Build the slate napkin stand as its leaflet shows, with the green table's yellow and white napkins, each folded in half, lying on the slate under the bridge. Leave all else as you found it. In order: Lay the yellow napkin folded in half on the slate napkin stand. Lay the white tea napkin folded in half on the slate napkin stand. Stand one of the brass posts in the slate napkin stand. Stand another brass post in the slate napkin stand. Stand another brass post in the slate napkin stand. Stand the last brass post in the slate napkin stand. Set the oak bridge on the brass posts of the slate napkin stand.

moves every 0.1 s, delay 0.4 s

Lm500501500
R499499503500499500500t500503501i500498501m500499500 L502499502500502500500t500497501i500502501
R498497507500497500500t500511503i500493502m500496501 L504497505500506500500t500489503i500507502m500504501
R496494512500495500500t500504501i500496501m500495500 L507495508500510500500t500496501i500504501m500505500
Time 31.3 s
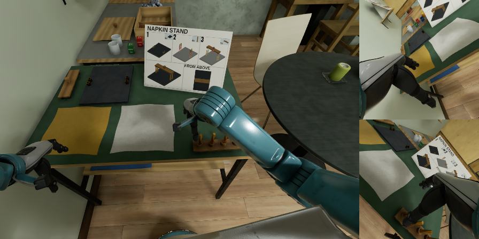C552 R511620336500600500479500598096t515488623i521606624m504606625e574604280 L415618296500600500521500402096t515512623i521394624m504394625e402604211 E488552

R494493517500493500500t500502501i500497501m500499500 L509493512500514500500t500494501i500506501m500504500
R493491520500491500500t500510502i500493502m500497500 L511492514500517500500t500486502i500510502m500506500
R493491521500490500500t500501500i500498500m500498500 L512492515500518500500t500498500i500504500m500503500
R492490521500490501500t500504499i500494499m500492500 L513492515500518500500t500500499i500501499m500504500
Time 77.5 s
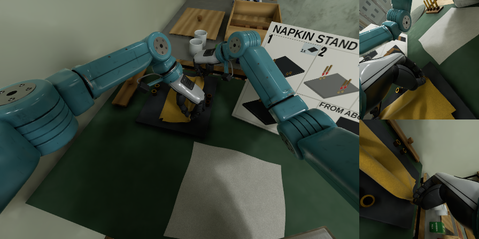C552 R524607388506594533414488550000t515541623i521553625m504552624e572583300 L509607336500600500404500527000t517458622i521444624m504448624e446553288 E488552

hold
hold
Rt502511496i499491496m500499499 Lt500492497i499507498m500501499
Rt501500499i499501499m500506500 Lt499502500i499499500m500494501
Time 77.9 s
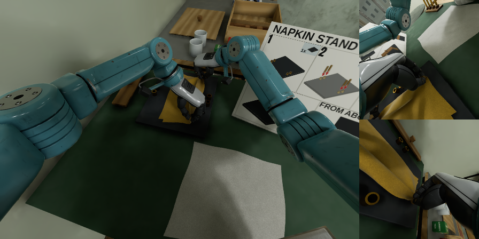C552 R524610388506594533414488550000t515541623i521553625m504552624e572584299 L510610335500600500404500527000t517458622i521444624m504448624e447554288 E488552

Rt501488501i500512500m500514501 Lt498513502i500490501m500486502
Rt500483501i500515500m500516501 Lt498517502i500487501m500484501
Rt500484502i500514501m500512501 Lt499515502
Lm500495500
Rt500497500 Lt500503500
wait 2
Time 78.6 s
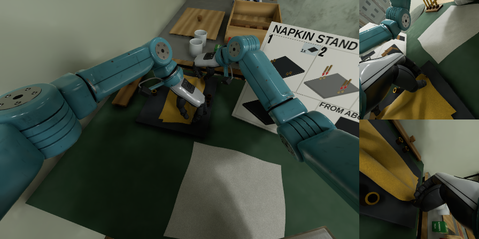C552 R524610388506594533414488550016t515533624i521562625m504564625e572584299 L509610335500600500404500527017t515468624i521436625m504436625e447554288 E488552

hold
R500495500 L500495500
R500487500 L500487500
R500477500 L500478500
R500470499 L500470499
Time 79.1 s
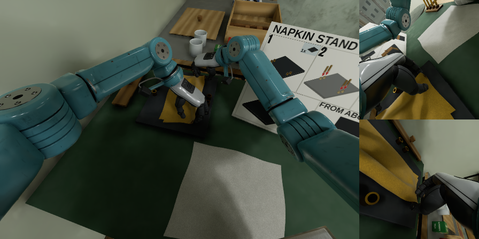C552 R525610388506594533414488550030t515524624i521570626m504569625e572584299 L509610335500600500404500527030t515475624i521431625m504431625e447554288 E488552

R501470491498498500500t500496500i500504500m500504500 L503469491500501500500t500504500i500496500m500496500
R503478476494494501500 L509476477500502500500e482487502
R504487467492491501500t500495501i500505500m500505500 L512485467500503500500t500505500i500495500m500495500e479491501
R505493465492491501500t500495501i500505500m500505500 L512490465499503500500t500506500i500495500m500495500
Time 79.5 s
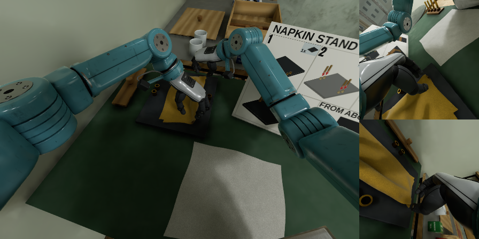C552 R525603388506594533414488550030t515524624i521570626m504569625e572582301 L509603335500600500404500527030t515475624i521431625m504431625e446552288 E488552

R504497470492492501500t500495500 L510493470499503500500i500496500m500496500
R502498477494494500500t500496500i500504500m500504500 L508495478t500505500i500496500m500496500
R501499486496496500500 L505497486
R501500494 L502499494499501500500
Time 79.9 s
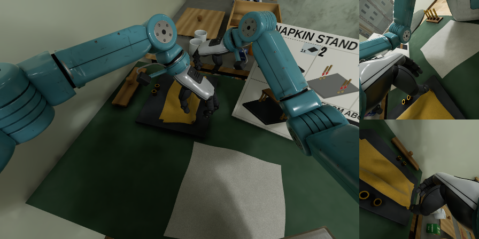C552 R526594377503596527410491543040t515520624i521574626m504574625e576580301 L513594325500600501405499530039t515480624i521426625m504426625e439546289 E488552

hold
hold
hold
R499500500 B499500499
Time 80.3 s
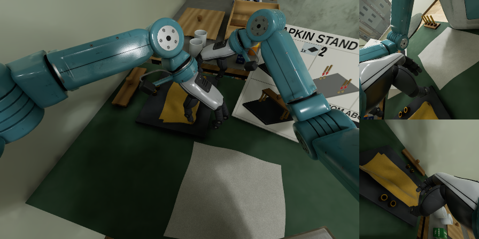C552 R526593369501598520407493536048t515515625i521579626m504579625e580581299 L516592317500600500405499532049t515485624i521422625m504422625e435546289 E488552

B492503494
B478508484
B465514475
L501498496501500500500 B455518468
B451520465
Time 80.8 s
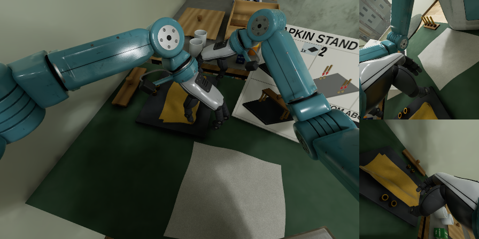C552 R527594369500598520407493536049t515515625i521579626m504579625e580581299 L516592317500600500406500533049t515485624i521421625m504421625e436546289 E488552

B454519466
L499500501 B461516471
B472511480
B487505490
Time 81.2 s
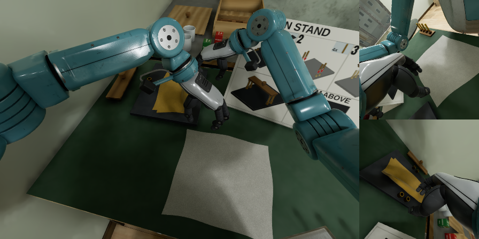C552 R526594369500598519407493536049t515515625i521579626m504579625e580581299 L516592317500600500406500533049t515485624i521421625m504421625e436546289 E488552

hold
hold
hold
hold
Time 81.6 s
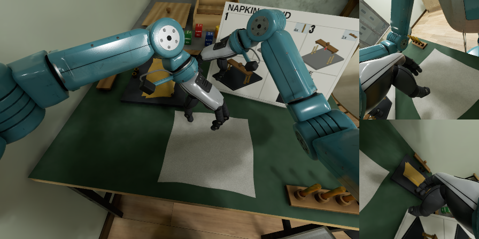C552 R526593369500598520407493536049t515515625i521579626m504579625e580581300 L516592317500600500406499533049t515485624i521421625m504421625e436546289 E488552

hold
hold
R500501493498498500500 L501502492500498500500
R501501484496495500500 L502503482500497500500
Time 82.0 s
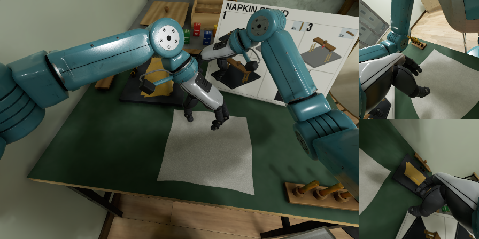C552 R526594369500598520407493536049t515515625i521579626m504579625e580581299 L516592317500600500406500533049t515485624i521421625m504421625e436546289 E488552

R501502476495493500500 L504505472500495500500
R501503470493491500500 L505507465500493500500
R501504465491489499500 L505508460500492500500e483496497
R501504464491488499500 L506508459500493499500e487494498
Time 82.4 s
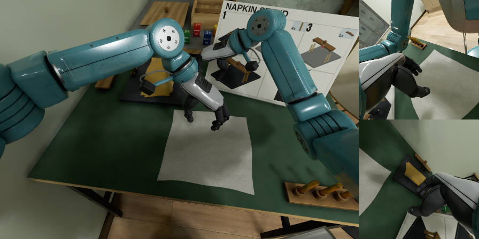C552 R526594367500598519407494535049t515515625i521579626m504579625e580581299 L516592316500600500405500532049t515485624i521421625m504421625e435546289 E488552

R502509468492490499500 L505511463499494499500e492496499
R502513476493493499500 L504514470499495500500
R502516487496496499500 L503514482499497500500
R501516495 L502512492
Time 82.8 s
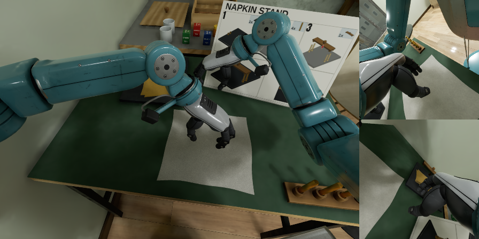C552 R527595355499600509403497523049t515515625i521579626m504579625e583583296 L518595302499600501403499523049t515485624i521421625m504421625e428546288 E488552

R501510499 L500508498
R500504501
hold
hold
